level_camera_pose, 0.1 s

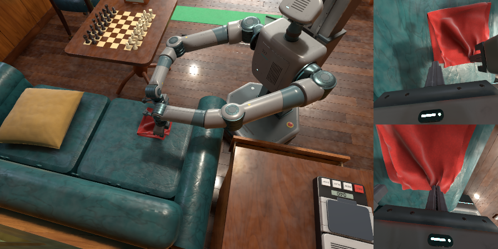R -161 1131 690, 23 97 -6, 24 0 97, 2. L -196 1095 552, -12 99 2, 23 0 97, 0. Camera 1604, -4 87 49, 100 5 0
R460783423523597494524500597002 L451774388488599502523500597000

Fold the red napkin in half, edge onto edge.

R459783423538592491524500597000
